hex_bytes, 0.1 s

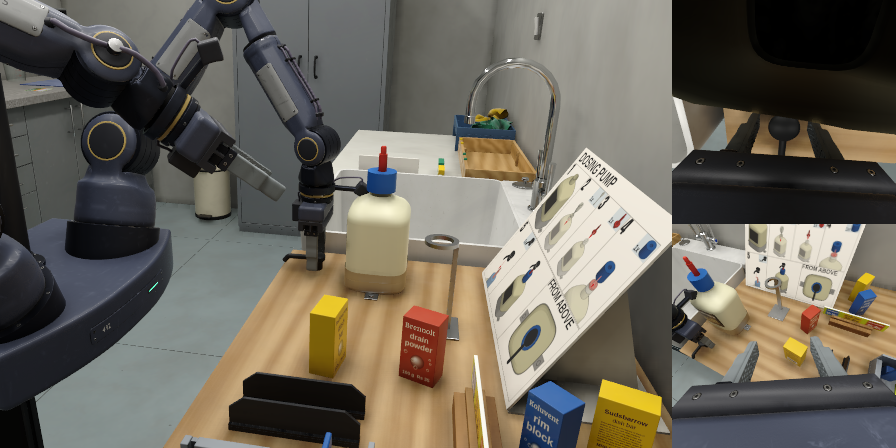R -82 185 666, 75 61 26, 32 0 -95, 66. L -27 431 1002, 0 100 0, -17 0 -98, 61. Base. Camera 454, 1 34 94, 100 -3 0

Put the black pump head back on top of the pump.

8008008008008008006668047FD80C800800800725800800800
